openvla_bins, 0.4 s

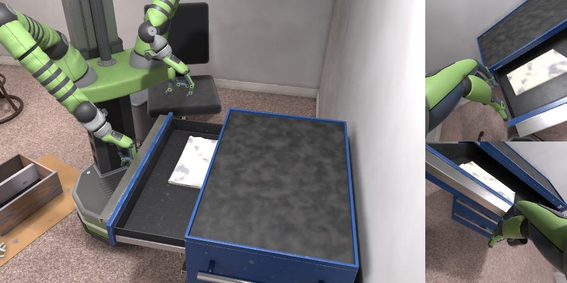R -324 82 1487, 1 80 60, 98 12 -17, 0, tips 16 30 146, 16 51 143, 6 34 82. L -136 -190 1554, -4 80 61, -98 -15 14, 44, tips 16 1 145, 15 -83 144, 6 -34 81. Camera 1835, 0 -80 -60

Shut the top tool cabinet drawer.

186 135 118 128 128 128 0 128 128 128 127 129 128 128 128 128 129 128 128 128 128 128 99 127 128 129 128 128 128 128 128 128
